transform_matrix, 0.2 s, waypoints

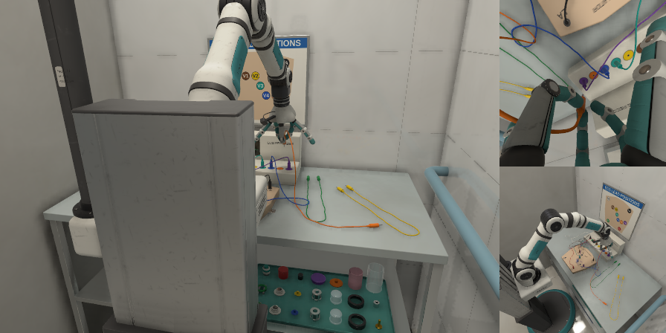R 701 -71 189, 19 -3 -98, 98 5 19, 15, tips 0 -12 131, 115 -37 128, 12 18 142, -8 11 130, -110 -36 130. Base. Camera -580 -251 570, 91 23 -35, 23 -97 -3
matrix: -0.038 0.981 0.189 0.701 0.998 0.045 -0.032 -0.071 -0.039 0.188 -0.981 0.189; gripper: 0.015; thumb: 0.000 -0.012 0.131; index: 0.115 -0.037 0.128; middle: 0.012 0.018 0.142; ring: -0.008 0.011 0.130; little: -0.110 -0.036 0.130
base: 0.000 0.000 0.000

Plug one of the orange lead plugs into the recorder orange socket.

matrix: -0.066 0.995 0.071 0.747 0.995 0.071 -0.066 -0.053 -0.071 0.067 -0.995 0.142; gripper: 0.000; thumb: 0.000 -0.005 0.125; index: 0.115 -0.038 0.126; middle: 0.012 0.017 0.142; ring: -0.003 0.000 0.122; little: -0.112 -0.036 0.130
base: 0.000 0.000 0.001
